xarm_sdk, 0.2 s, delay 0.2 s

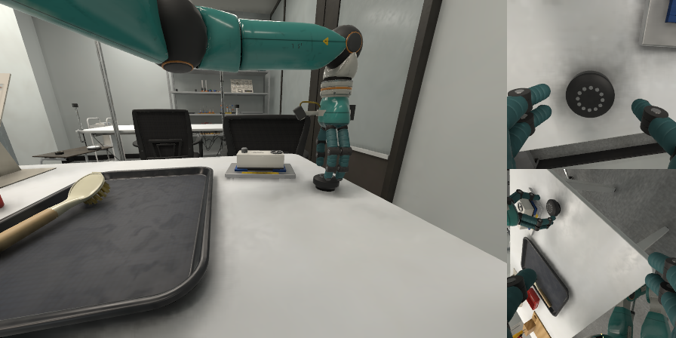R 437 -258 963, 23 60 -77, -27 -72 -64, 109, tips 0 -64 145, 12 63 146, -12 62 147. L 618 35 804, 0 0 -100, 94 33 0, 80, tips 0 49 145, 12 -48 147, -12 -48 147. Base. Head 22 17. Camera 178 35 923, 88 36 -30, 38 -93 0
right.set_servo_cartesian([436.6, -257.9, 962.5, -140.2, 0.0, -20.7])
right.set_gripper_position(738)
right.move_thumb(0.0, -64.1, 145.5)
right.move_index(11.5, 62.7, 146.4)
right.move_middle(-11.5, 62.3, 146.9)
left.set_servo_cartesian([618.0, 34.9, 803.9, 179.9, -0.1, 109.6])
left.set_gripper_position(539)
left.move_thumb(0.0, 48.8, 145.4)
left.move_index(11.5, -48.1, 147.0)
left.move_middle(-11.5, -48.3, 147.0)
base.move(0.0, 0.0, 0.0)
head.move(22.3, 17.3)

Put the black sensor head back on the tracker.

right.move_thumb(0.0, -63.8, 145.5)
right.move_index(11.5, 62.6, 146.8)
right.move_middle(-11.5, 61.7, 146.8)
left.set_servo_cartesian([619.8, 35.8, 785.0, 179.9, -0.1, 109.5])
left.set_gripper_position(498)
left.move_thumb(0.0, 45.4, 145.4)
left.move_index(11.5, -45.0, 147.0)
left.move_middle(-11.5, -45.4, 147.0)
base.move(-0.1, 0.2, 0.0)
head.move(22.5, 17.2)
